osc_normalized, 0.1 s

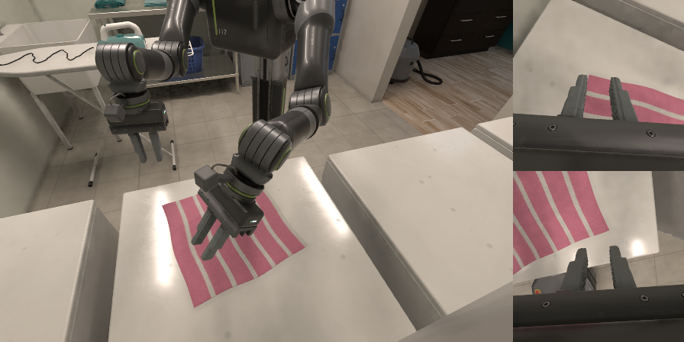R 663 64 200, 14 10 -99, 60 -80 0, 26. L 784 309 188, 59 -26 -76, -40 -92 0, 26. Camera 929 494 595, -62 -33 -71, -48 88 0

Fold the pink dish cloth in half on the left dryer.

[0.000, 0.000, -0.062, 0.000, 0.000, 0.000, 0.53, -0.001, -0.001, -0.060, 0.000, 0.000, 0.000, 0.52]
